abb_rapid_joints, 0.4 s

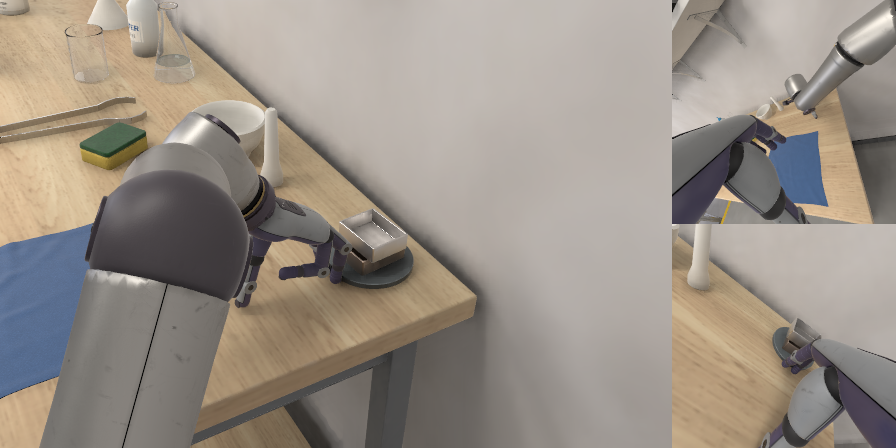R joints -3 39 90 -67 56 103, 629 -352 18, -2 3 -100, 50 -87 -3, 106, tips 16 -12 136, 28 115 137, 5 116 138, -11 31 88. L joints -55 13 94 -30 58 32, 391 -28 286, 0 0 -100, -86 50 0, 106, tips 17 12 136, 28 -115 137, 6 -116 138, -18 -116 134. Camera -70 -374 606, 82 -4 -58, -2 -100 4
T_ROB_R: MoveAbsJ [-3.2,38.6,89.7,-67.4,55.7,102.9], vmax, fine, tool0;
T_ROB_R: g_MoveTo 105.6;
T_ROB_R: Set_thumb [16.2,-12.0,135.6];
T_ROB_R: Set_index [28.4,114.8,137.3];
T_ROB_R: Set_middle [5.5,115.8,137.5];
T_ROB_R: Set_ring [-10.9,30.6,87.8];
T_ROB_L: MoveAbsJ [-54.9,12.8,93.5,-29.7,57.7,31.6], vmax, fine, tool0;
T_ROB_L: g_MoveTo 105.6;
T_ROB_L: Set_thumb [16.5,12.1,135.8];
T_ROB_L: Set_index [28.4,-114.9,137.3];
T_ROB_L: Set_middle [5.5,-115.6,137.8];
T_ROB_L: Set_ring [-17.6,-116.0,133.8];

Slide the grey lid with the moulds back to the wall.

T_ROB_R: MoveAbsJ [-3.0,39.2,88.3,-66.8,56.3,102.5], vmax, fine, tool0;
T_ROB_R: Set_thumb [16.2,-12.1,135.6];
T_ROB_R: Set_index [28.1,115.2,137.0];
T_ROB_R: Set_middle [5.5,118.2,137.8];
T_ROB_R: Set_ring [-10.9,30.2,87.4];
